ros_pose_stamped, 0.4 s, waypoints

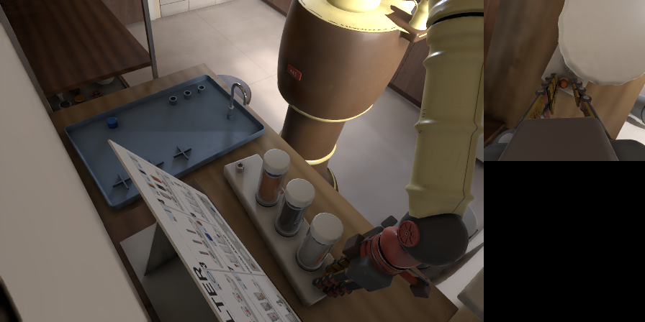R 543 526 72, 8 -22 -97, -92 -40 1, 31. Base. Camera 873 583 720, -42 -48 -77, -81 58 8
pose: {position: {x: 0.5425, y: 0.5256, z: 0.0721}, orientation: {x: 0.830, y: -0.545, z: 0.097, w: 0.070}}
gripper: {position: 0.0312}
base: {forward: 0.0000, left: 0.0000, turn_left: 0.000}

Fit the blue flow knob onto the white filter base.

pose: {position: {x: 0.5468, y: 0.5106, z: 0.2267}, orientation: {x: 0.830, y: -0.545, z: 0.097, w: 0.070}}
base: {forward: 0.0002, left: 0.0000, turn_left: 0.000}
